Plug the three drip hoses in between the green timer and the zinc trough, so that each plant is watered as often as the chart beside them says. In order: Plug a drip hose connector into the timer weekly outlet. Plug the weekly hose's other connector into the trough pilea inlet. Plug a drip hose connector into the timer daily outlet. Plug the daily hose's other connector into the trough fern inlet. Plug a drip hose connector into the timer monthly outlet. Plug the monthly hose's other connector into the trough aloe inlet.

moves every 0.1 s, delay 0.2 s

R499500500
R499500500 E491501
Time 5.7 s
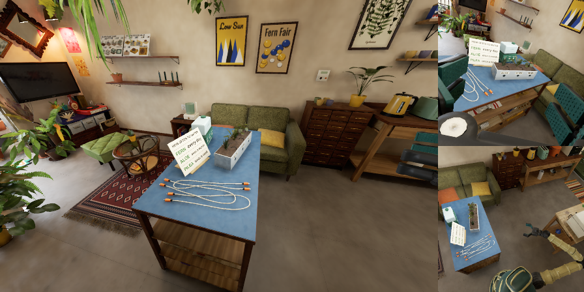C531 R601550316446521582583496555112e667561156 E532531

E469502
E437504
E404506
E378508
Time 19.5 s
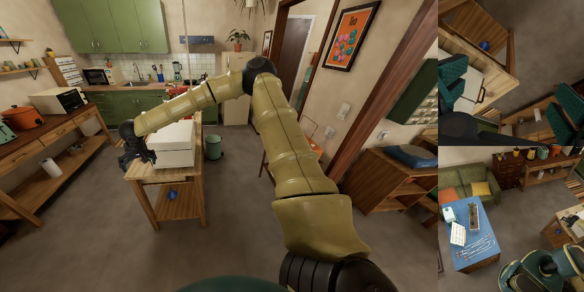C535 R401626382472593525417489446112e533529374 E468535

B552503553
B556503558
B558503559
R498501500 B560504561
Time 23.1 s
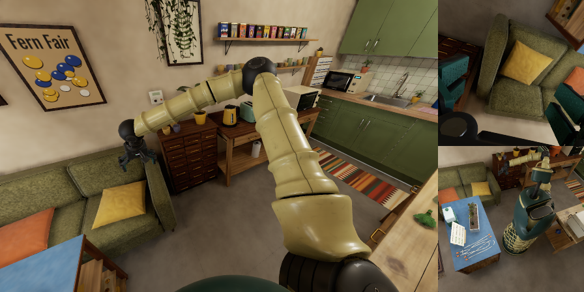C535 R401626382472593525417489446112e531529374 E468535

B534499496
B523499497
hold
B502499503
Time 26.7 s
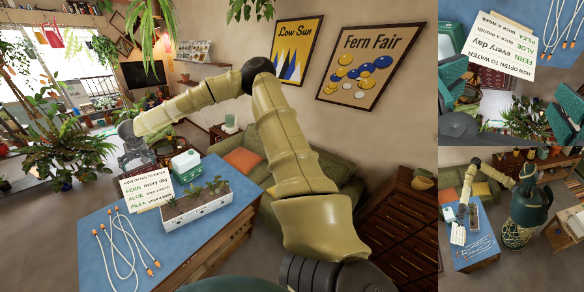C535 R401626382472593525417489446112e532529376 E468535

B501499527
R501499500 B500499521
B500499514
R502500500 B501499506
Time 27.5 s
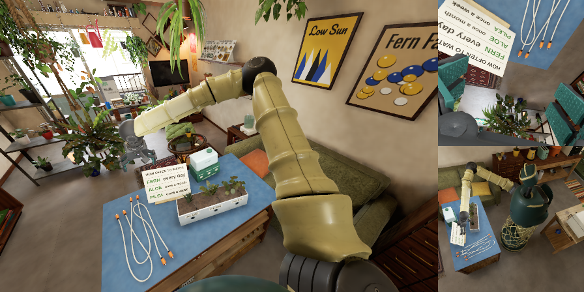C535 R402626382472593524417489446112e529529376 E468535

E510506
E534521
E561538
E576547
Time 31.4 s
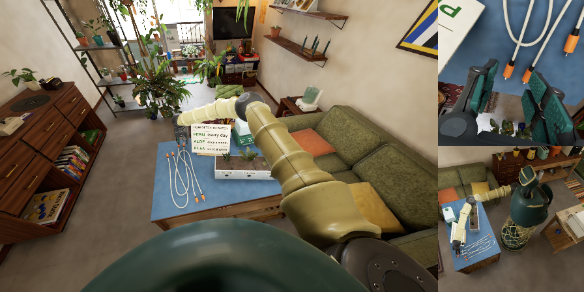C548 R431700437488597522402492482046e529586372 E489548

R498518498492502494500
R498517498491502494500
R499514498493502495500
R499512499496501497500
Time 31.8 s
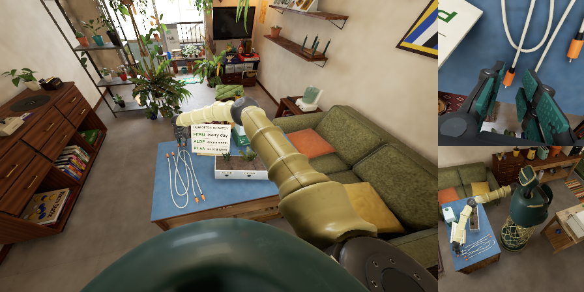C548 R431705437494599514401496484028e523592370 E489548

R500512499
R500513499
R500509500
R500505500e500507499
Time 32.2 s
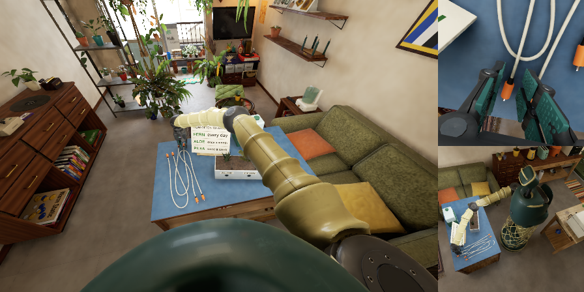C548 R430711436499600507401500486028e516600367 E489548

hold
hold
hold
R500502500500500500490
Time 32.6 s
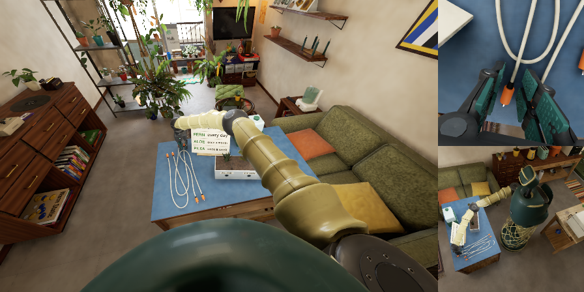C548 R430714437499600507401500486028e516603367 E489548

R500502500500500500490
R500502500500500500475
hold
hold
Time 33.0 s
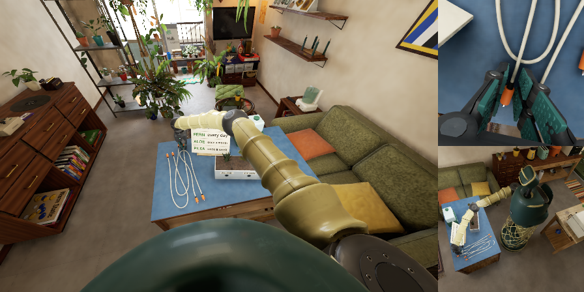C548 R430714437499600507401500486018e516603367 E489548

hold
hold
hold
R500491499
R500479497501500501500
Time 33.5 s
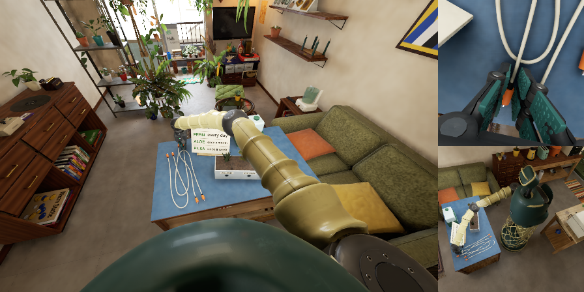C548 R430714437499600507401500486014e516603367 E489548

R501466492504500503500
R503459484506499505500e535455512
R507460473508499506500e541450511
R510467462508499506500e539451507
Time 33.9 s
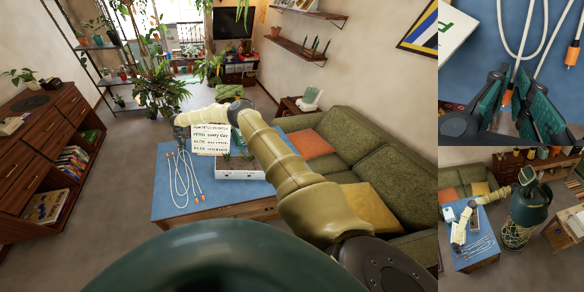C548 R431704434496599512401498486014e521593369 E489548

R514474455504499504500
R518478454500499502500
R527479462499499500500e532467499
R536478473499499499500e536474499
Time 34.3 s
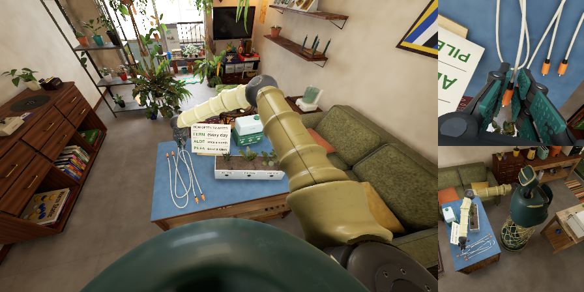C548 R436690417488597521402492484014e537571372 E489548

R546480486499499498500e543475497
R550482495499499498500e543480496
R550482500499499498500e545482494
R550481502500499498500e544482492
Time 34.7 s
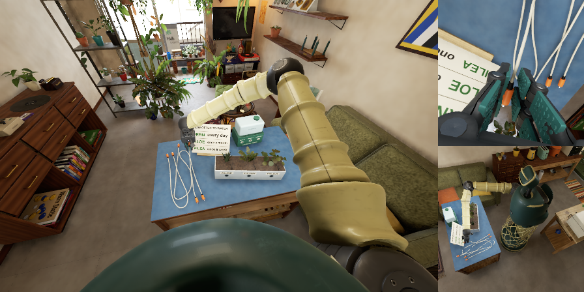C548 R453681407489597521402493483014e553558372 E489548

R550483502500499498500e543483490
R551483502500499498500e544484488
R552484503500499498500e543487487
R553485506500499497500e545488485
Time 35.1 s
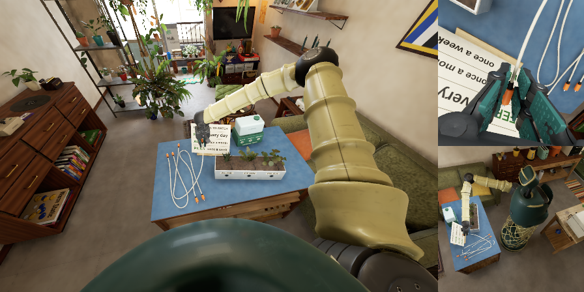C548 R475673407490597522402495481014e573550368 E489548

R553488509e544492484
R554492511500499497500e541495484
R553496512e538498484
R552498514500499498500e536500484
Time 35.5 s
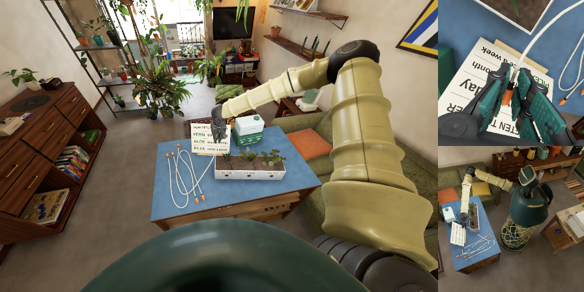C548 R498667410493597522402497480014e593544361 E489548

R551498515500499498500e534502484
R551498515501499497500e532503484
R550501513e530504484
R549505512501500498500e528506485
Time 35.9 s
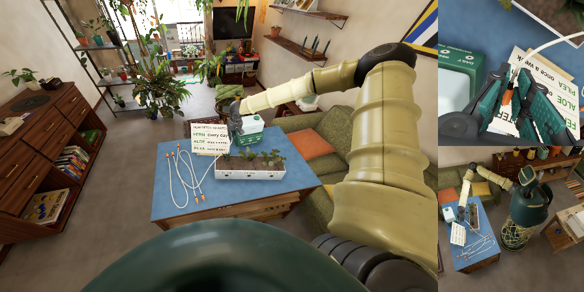C548 R521666416495597522402500478014e610544354 E489548

R548514511500499498500e524510488
R544524509500499498500e520515491
R540533508500499498500e515519495
R537537507499499498500e509519499
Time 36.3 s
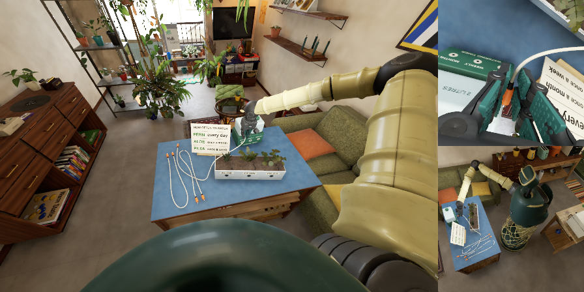C548 R541669421497597522403502477014e622547347 E489548

R533538506495499499500e505522502
R530540504491499500500e503527504
R523541503491500500500e498528507
R515538502494500501500
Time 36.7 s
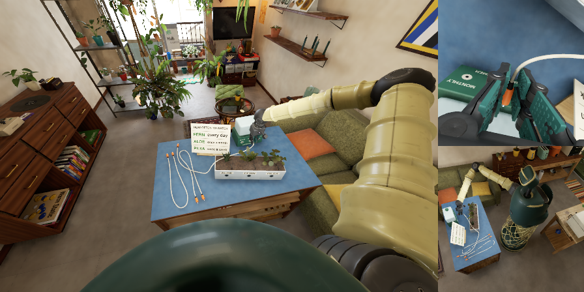C548 R559687425499599516403503475014e627556347 E489548

R507528501497499500500
R502518500
R500508499
hold
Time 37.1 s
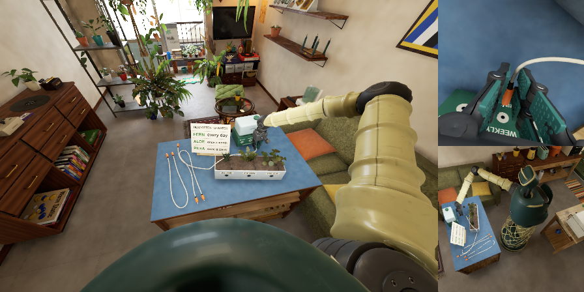C548 R565702425498600508403500474014e625567349 E489548

hold
R499499500
hold
hold
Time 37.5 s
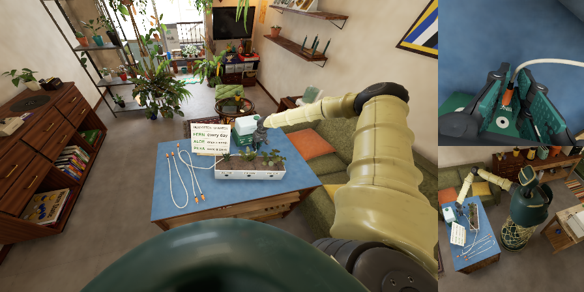C548 R565704425498600508403500474014e624568350 E489548

R499499499
hold
R499499500
R499499500
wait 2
R495498507500500501500
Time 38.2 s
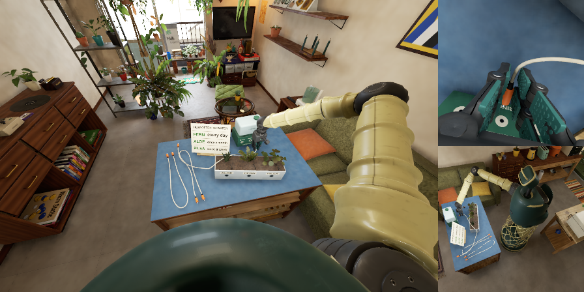C548 R565704425498600508403500474014e624568350 E489548

R491498514
R492498514e492505506
R496499509
R498499508
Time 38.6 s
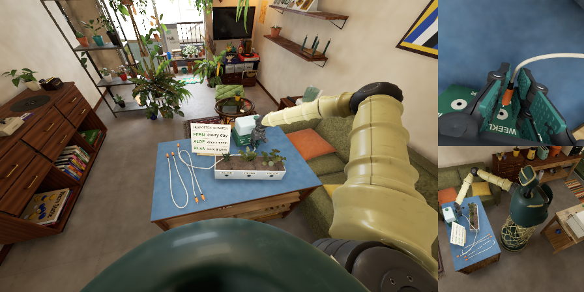C548 R563703429497600508403499474014e622569352 E488548

R498500507
R497500507
R498499507
R499498507
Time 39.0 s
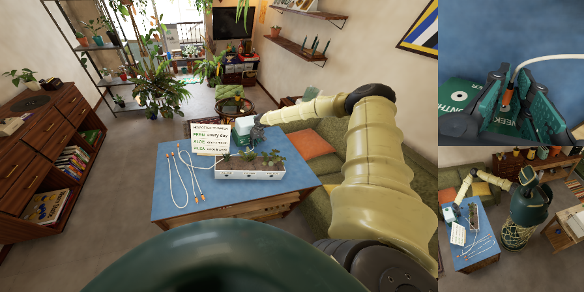C548 R561704433497600508403499474014e620570353 E488548

R498498508
R498498510
R498498511
R499498508502501500500
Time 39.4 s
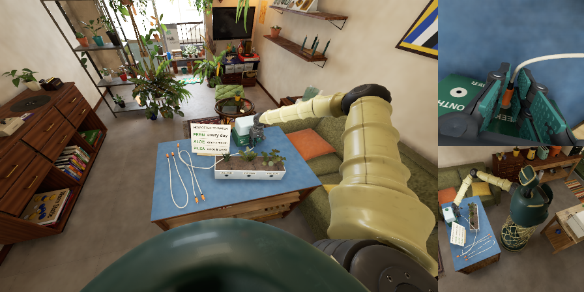C548 R561704435497600507404499473014e618571355 E489548

hold
R499498508
hold
R499498506
R500498503
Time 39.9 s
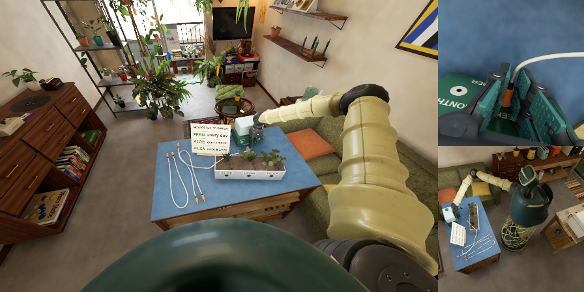C548 R561704436497600507404499474014e617572356 E489548

R500497501
R500497500
R500497499
hold
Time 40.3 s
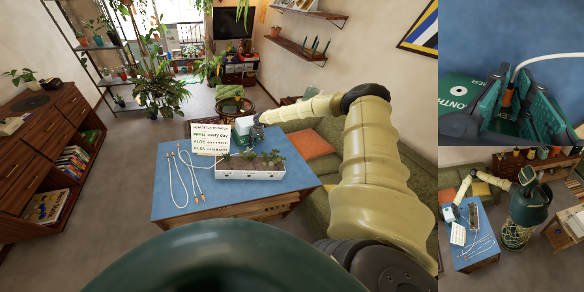C548 R561704435497600507403499474014e618571355 E489548

hold
hold
R500497500501500500514
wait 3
R500497499
hold
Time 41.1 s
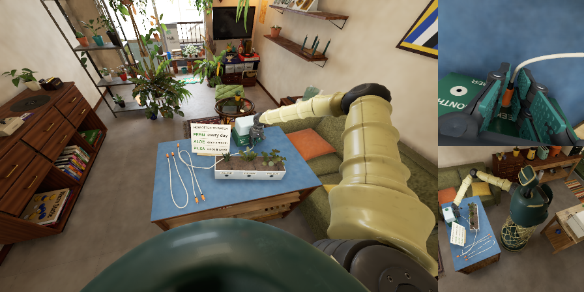C548 R561704435497600508403499474014e618571355 E489548

hold
hold
R500494499e505500497
R500484498
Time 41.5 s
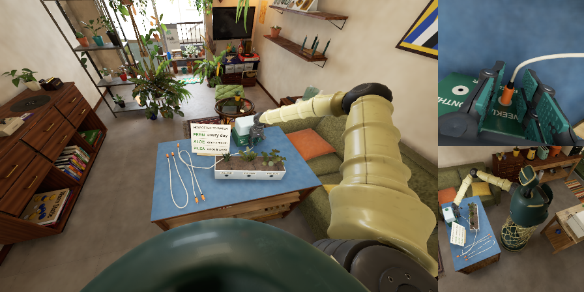C548 R561703435497600508403500474028e618570355 E489548

R501470497
R501459497501501500504e513476488
R500454497506501499500e517473484
R498455496512500498500e518470481
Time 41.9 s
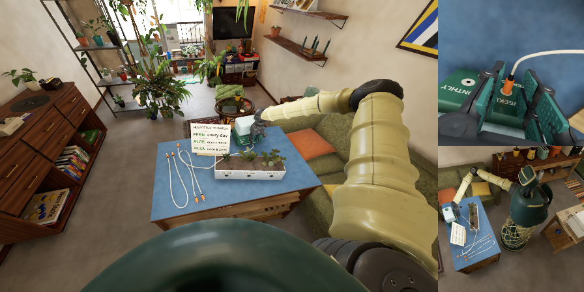C548 R561693434497600509403500474028e621566352 E488548

R492456496516501498500e515470482
R484458497518501499500
R474461499514501500504
R462466500507500501500
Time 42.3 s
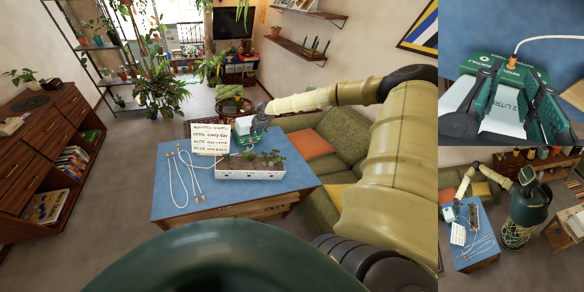C548 R559674433500596529403507476032e628554345 E488548

R454474501502500502503e479487511
R449482500500500503500e475492515
R447487500500500503500e471493517
R446488501500500503500e468494518
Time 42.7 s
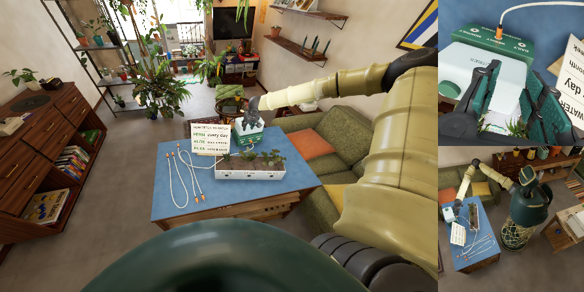C548 R545661433498592538403507477039e624545345 E489548

R445490501499500504505e468496517
R446491500499500504500e468497516
R447491500500500503500e467497515
R449490500500500503500e467497514
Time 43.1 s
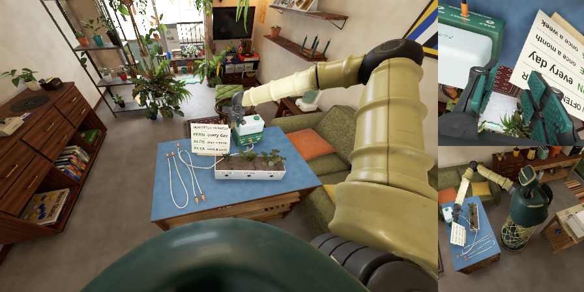C548 R518656433493592537403502478044e611542353 E489548

R449490499500500504500e468498513
R447490500500500504500e467499512
R446491501500500504505e464500512
R446491501500500504500e464501511
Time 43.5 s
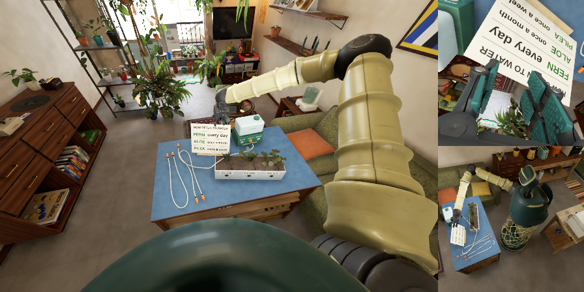C548 R496652433489592537402497478044e596541359 E489548

R447491500500500503500e463501510
R447492499500500503497e462501509
R446496500500500504500e462505509
R448504501499500503500e461510509
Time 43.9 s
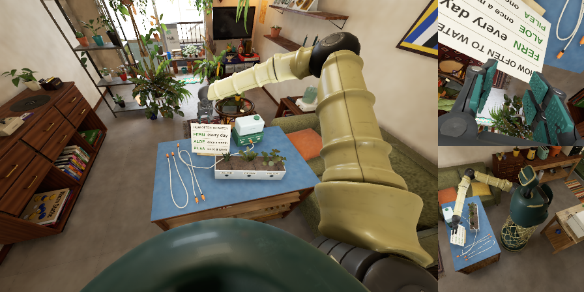C548 R472648434485592537403492479049e579541364 E489548

R451515501499500503500e461516509
R454526500500500503500e461522509
R460535499500501503500e465526508
R467541500e467529507
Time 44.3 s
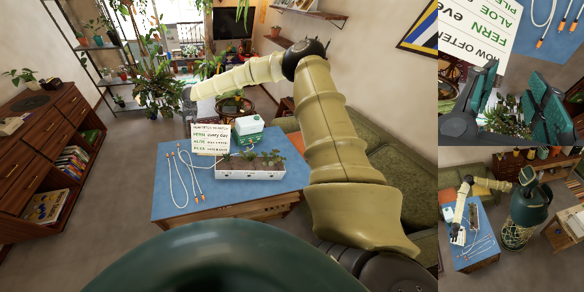C548 R452650434481592535403488479046e561545368 E489548

R473545501500500502500e470532506
R475548500e472533504
R476548499497501500500e471538503
R477548498493501496500e465543501
